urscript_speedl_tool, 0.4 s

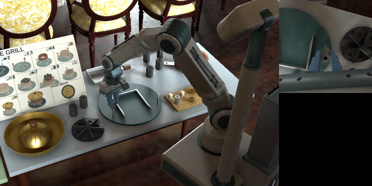R -80 1157 1344, 0 100 0, -71 0 -71, 21. Base. Camera 1259, 2 63 77, 100 -3 0

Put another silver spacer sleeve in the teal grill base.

speedl(in_tool([0.002, -0.001, 0.041, 0.00, 0.00, 0.00]), a=5)
rq_move(216)
set_base([0.000, 0.000, 0.000])
